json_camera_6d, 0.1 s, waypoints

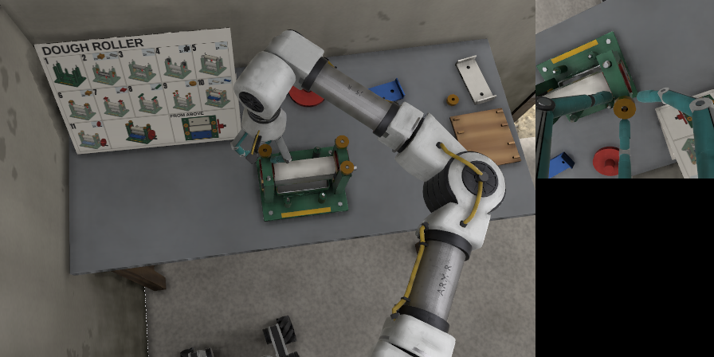R -6 -59 1074, 0 31 95, -71 -67 22, 38, tips 0 -25 199, 22 13 199, -22 13 200. Base. Camera 1179, 0 -31 -95
{"arm": {"position": [-0.006, -0.059, 1.074], "rotation": [-0.703, 0.677, -0.219, -0.711, -0.667, 0.221], "gripper": 0.038, "thumb": [0.000, -0.025, 0.199], "index": [0.022, 0.013, 0.199], "middle": [-0.022, 0.013, 0.200]}, "base": [0.000, 0.000, 0.000]}

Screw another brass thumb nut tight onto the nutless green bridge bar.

{"arm": {"position": [-0.006, -0.059, 1.075], "rotation": [-0.708, 0.672, -0.215, -0.706, -0.672, 0.225], "gripper": 0.028, "thumb": [0.000, -0.020, 0.199], "index": [0.018, 0.010, 0.199], "middle": [-0.017, 0.010, 0.200]}, "base": [0.000, 0.000, 0.000]}
